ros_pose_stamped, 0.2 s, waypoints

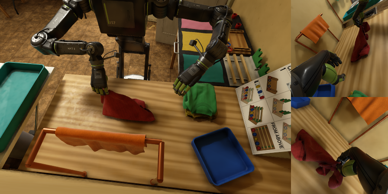R 462 -27 151, 3 0 -100, 98 21 3, 0, tips 16 47 121, 22 59 126, 4 54 124, -12 52 121, -28 53 109. L 452 358 232, 9 -10 -99, -66 74 -13, 35, tips 15 -22 124, 21 -72 125, 4 -72 125, -13 -72 122, -28 -75 109. Base. Camera 872 235 812, -51 -6 -86, -12 99 0
right_pose: {position: {x: 0.4625, y: -0.0267, z: 0.1507}, orientation: {x: 0.627, y: 0.779, z: 0.010, w: 0.012}}
right_gripper: {position: 0.0000}
right_thumb: {thumb_x: 0.0163, thumb_y: 0.0470, thumb_z: 0.1208}
right_index: {index_x: 0.0224, index_y: 0.0591, index_z: 0.1260}
right_middle: {middle_x: 0.0038, middle_y: 0.0543, middle_z: 0.1240}
right_ring: {ring_x: -0.0124, ring_y: 0.0516, ring_z: 0.1215}
right_little: {little_x: -0.0280, little_y: 0.0535, little_z: 0.1094}
left_pose: {position: {x: 0.4522, y: 0.3578, z: 0.2321}, orientation: {x: -0.353, y: 0.933, z: -0.062, w: 0.026}}
left_gripper: {position: 0.0348}
left_thumb: {thumb_x: 0.0147, thumb_y: -0.0221, thumb_z: 0.1244}
left_index: {index_x: 0.0210, index_y: -0.0720, index_z: 0.1253}
left_middle: {middle_x: 0.0036, middle_y: -0.0717, middle_z: 0.1254}
left_ring: {ring_x: -0.0126, ring_y: -0.0720, ring_z: 0.1220}
left_little: {little_x: -0.0280, little_y: -0.0748, little_z: 0.1095}
base: {forward: 0.0000, left: 0.0000, turn_left: 0.000}

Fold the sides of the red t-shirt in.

right_pose: {position: {x: 0.4652, y: -0.0177, z: 0.1916}, orientation: {x: 0.616, y: 0.787, z: 0.025, w: 0.023}}
right_gripper: {position: 0.0003}
right_thumb: {thumb_x: 0.0184, thumb_y: 0.0665, thumb_z: 0.1106}
right_index: {index_x: 0.0198, index_y: 0.0400, index_z: 0.1179}
right_middle: {middle_x: 0.0043, middle_y: 0.0485, middle_z: 0.1210}
right_ring: {ring_x: -0.0124, ring_y: 0.0506, ring_z: 0.1214}
right_little: {little_x: -0.0278, little_y: 0.0542, little_z: 0.1094}
left_pose: {position: {x: 0.4521, y: 0.3576, z: 0.2322}, orientation: {x: -0.353, y: 0.933, z: -0.062, w: 0.026}}
left_thumb: {thumb_x: 0.0148, thumb_y: -0.0219, thumb_z: 0.1244}
left_index: {index_x: 0.0210, index_y: -0.0721, index_z: 0.1252}
left_middle: {middle_x: 0.0037, middle_y: -0.0709, middle_z: 0.1253}
left_little: {little_x: -0.0280, little_y: -0.0750, little_z: 0.1095}
base: {forward: 0.0000, left: 0.0001, turn_left: 0.000}
